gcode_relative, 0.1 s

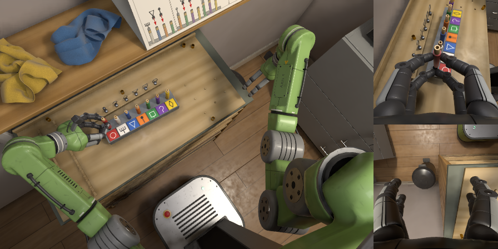R 389 -471 75, 0 0 -100, 0 100 0, 126, tips 18 -74 147, 18 74 147, -18 74 147, -18 -74 147. L 549 125 112, 12 -71 -69, -98 -17 0, 9, tips 18 14 146, 18 -11 147, -18 -6 146, -18 5 146. Base. Camera 251 58 894, 18 -21 -96, -56 -82 8

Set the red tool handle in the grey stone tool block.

T2 G91 G1 X0.3 Y1.3 Z-0.6 A0.0 B0.0 C0.0 S0.0
